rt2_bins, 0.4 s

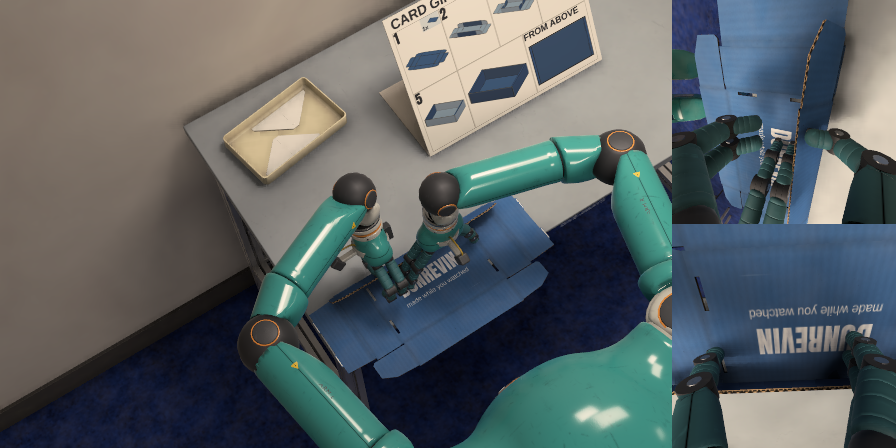R 495 -72 16, 1 1 -100, -2 100 1, 126, tips 0 -76 145, 12 75 146, -12 75 146. L 498 47 40, -29 0 -96, 96 1 -29, 41, tips 0 29 128, 12 -29 130, -12 -29 130. Base. Camera -219 395 1676, 46 -18 -87, -52 -85 -10

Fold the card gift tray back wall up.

0 128 128 128 128 128 128 14 128 129 128 128 127 128 128 127 127 118 128 150 128 101 131 175 128 128 128 128 128 128 128 128 128 128 128 128
